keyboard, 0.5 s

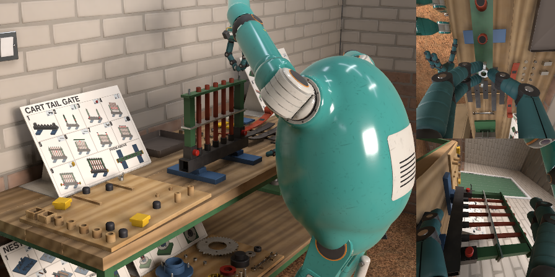R 232 561 1999, -75 -21 -62, 28 -96 -2, 126, tips 0 -75 146, 12 74 147, -12 74 147. L 102 340 2090, 0 100 0, -76 0 65, 6, tips 0 11 145, 12 -11 147, -12 -12 147. Base. Camera 1523, 0 28 96, 100 1 0

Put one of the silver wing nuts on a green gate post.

L> d2 f1 w1 x6
